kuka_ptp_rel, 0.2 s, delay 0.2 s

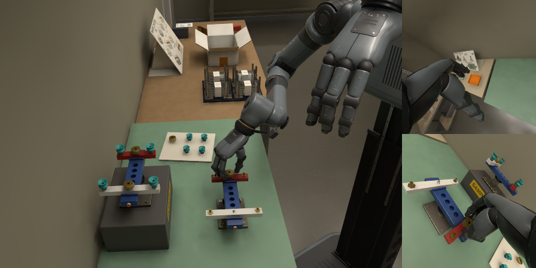R joints 1 42 -37 122 3 -71 57, 480 -189 113, -1 1 -100, 100 -8 -1, 30, tips 17 23 124, 26 70 125, 6 70 124, -13 42 58. L joints 112 79 -77 90 -93 90 -129, 572 217 589, 0 0 -100, -95 -31 0, 96, tips 17 13 122, 29 -106 123, 6 -107 125, -18 -107 121. Torso joints 815. Base. Camera 982 519 875, -40 -71 -58, -85 52 -4

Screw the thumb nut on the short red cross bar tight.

R: PTP_REL {A1 7.63, A2 9.78, A3 -4.00, A4 -1.64, A5 24.47, A6 10.37, A7 -25.16}
R: GRIP(30.5)
R: SET_ring({ring_x 0.3, ring_y -0.2, ring_z 1.6})
L: PTP_REL {A1 0.06, A2 -0.01, A3 0.02, A4 0.08, A5 0.00, A6 0.08, A7 0.09}
